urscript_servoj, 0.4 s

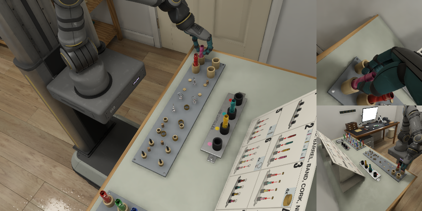R joints 19 9 68 120 -54 41 81, 391 258 922, 0 0 -100, 100 7 0, 14, tips 13 27 105, 20 54 105, 6 53 105. Torso joints 471. Base. Camera 731 -416 1636, -39 45 -80, 84 53 -12
servoj([0.3257, 0.1495, 1.1898, 2.0867, -0.9463, 0.7237, 1.4103])
rq_move(211)
set_thumb([0.013, 0.027, 0.105])
set_index([0.020, 0.054, 0.105])
set_middle([0.006, 0.053, 0.105])
set_torso([0.471])
set_base([0.000, 0.000, 0.0000])

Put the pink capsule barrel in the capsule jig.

servoj([0.3314, 0.1438, 1.1937, 2.0835, -0.9351, 0.7242, 1.3998])
rq_move(233)
set_thumb([0.013, 0.028, 0.104])
set_index([0.020, 0.046, 0.105])
set_middle([0.005, 0.050, 0.105])
